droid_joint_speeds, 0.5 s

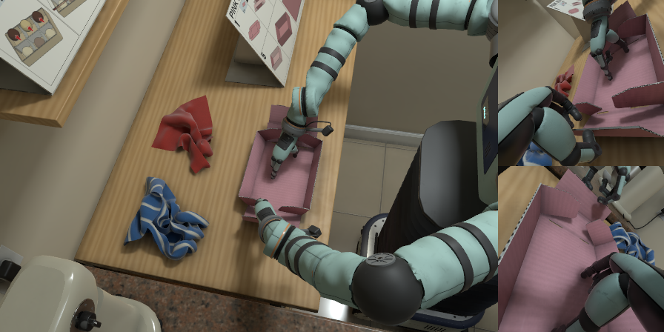R joints 79 35 -90 84 81 -36 25, 515 13 11, 1 1 -100, 52 85 2, 54, tips 13 -7 102, 13 82 106, 5 37 62. L joints 103 63 -131 99 44 9 51, 521 201 69, 10 -12 -99, -62 77 -16, 11, tips 17 -23 89, 14 -57 91, 5 -37 62. Torso joints 285. Base. Camera 384 589 1038, 19 -47 -86, -97 -22 -9

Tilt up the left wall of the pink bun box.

[0.00, 0.00, 0.00, 0.00, 0.00, 0.00, 0.00, 0.51, 0.002, -0.001, -0.001, 0.000, 0.002, -0.001, 0.000, 0.000, 0.000, -0.04, -0.17, 0.33, 0.10, 0.19, -0.44, 0.16, 0.87, -0.005, 0.002, 0.002, 0.000, 0.000, 0.000, 0.000, 0.000, 0.000, 0.000, 0.000, 0.000, 0.000]
